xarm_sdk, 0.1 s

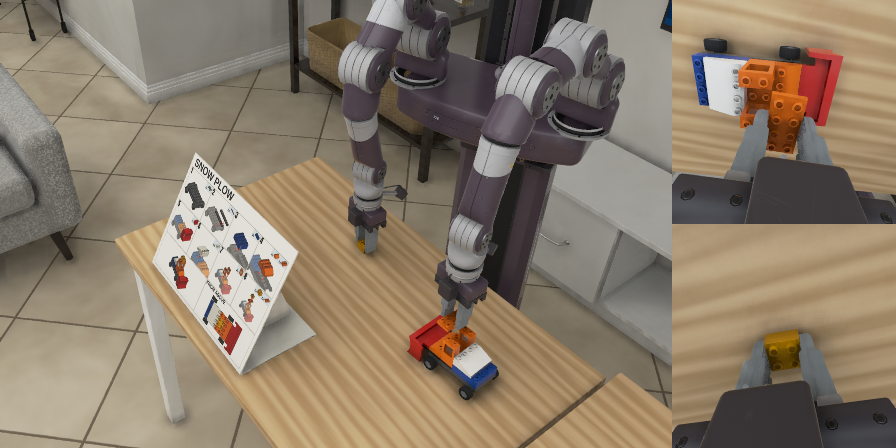R 248 -202 21, 0 0 -100, -43 -90 0, 31. L 450 120 124, 0 -1 -100, -38 -93 1, 31. Base. Camera 1410 420 1159, -66 -40 -63, -53 85 1
right.set_servo_cartesian([247.7, -202.1, 20.9, -179.9, 0.2, -25.5])
right.set_gripper_position(277)
left.set_servo_cartesian([450.1, 119.6, 123.5, 179.6, 0.0, -22.3])
left.set_gripper_position(280)
base.move(0.0, 0.0, 0.0)

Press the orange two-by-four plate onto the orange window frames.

right.set_servo_cartesian([247.7, -202.1, 20.8, -179.9, 0.1, -25.5])
right.set_gripper_position(171)
left.set_servo_cartesian([468.3, 139.4, 123.7, 180.0, -0.1, -17.7])
left.set_gripper_position(171)
base.move(-0.1, 0.0, 0.0)
